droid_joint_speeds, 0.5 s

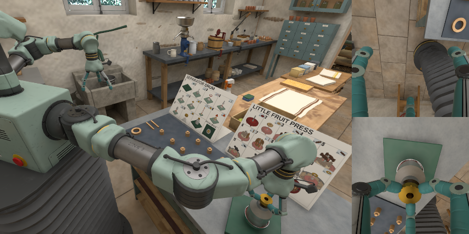R joints 93 108 -88 60 -131 115 -53, 119 -803 1004, 0 0 -100, -84 55 0, 32, tips 0 -25 132, 20 12 132, -21 12 131. L joints 106 25 -90 94 -115 119 -60, 496 91 1125, 0 0 -100, 0 -100 0, 142, tips 0 82 147, 71 -41 147, -71 -41 147. Torso joints 403. Base. Camera -293 -593 1550, 81 22 -55, 28 -96 4

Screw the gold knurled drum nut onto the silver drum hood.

[0.09, -0.01, -0.03, -0.02, -0.09, 0.06, 1.56, 0.87, 0.000, 0.000, 0.000, 0.000, 0.000, 0.000, 0.000, 0.000, 0.000, 0.00, 0.00, 0.00, 0.00, 0.00, 0.00, 0.00, 0.00, 0.000, 0.000, 0.000, 0.000, 0.000, 0.000, 0.000, 0.000, 0.000, 0.000, 0.000, 0.000, 0.000]
